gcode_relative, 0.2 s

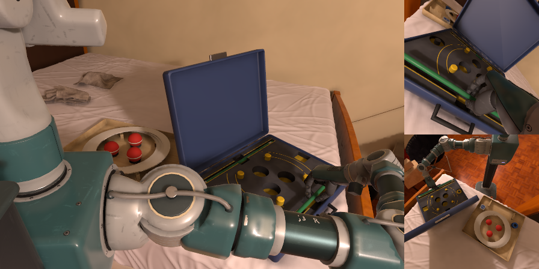R 342 -596 68, 8 6 -99, 79 61 11, 6, tips 15 36 124, 24 57 126, 6 57 125, -10 43 56, -22 42 51. Base. Camera -210 -178 648, 84 -9 -53, -9 -100 4

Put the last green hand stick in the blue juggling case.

G91 G1 X1.4 Y2.1 Z-6.2 A-0.3 B-0.4 C-0.5 S0.0
